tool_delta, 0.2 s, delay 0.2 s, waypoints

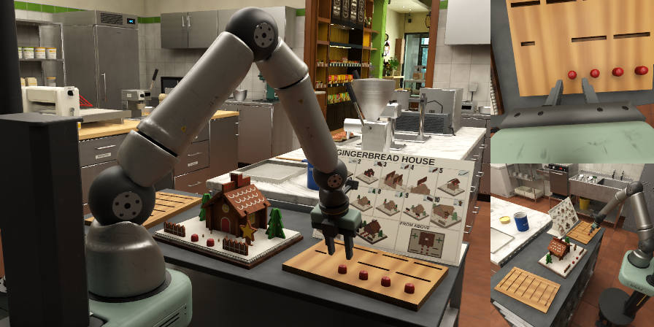R 237 445 1102, 20 94 28, 81 0 -59, 36. Base. Camera 525, 0 20 98, 100 -1 0

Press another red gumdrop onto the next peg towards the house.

R500500522500500500500 B501500500
